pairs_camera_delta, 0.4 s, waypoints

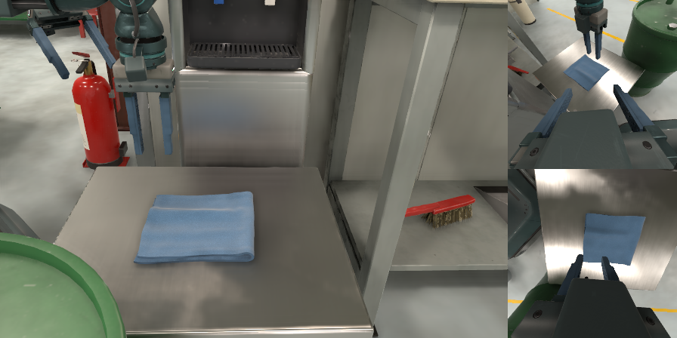R -162 -37 644, -3 85 52, 100 0 5, 35. L -300 -186 718, 55 83 -10, -67 37 -64, 80. Camera 909, 3 -85 -52

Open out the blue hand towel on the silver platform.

R: position x=-4 y=+84 z=+51 | L: position x=-3 y=+85 z=+52 rotation rx=+0.0 ry=-0.1 rz=+0.0
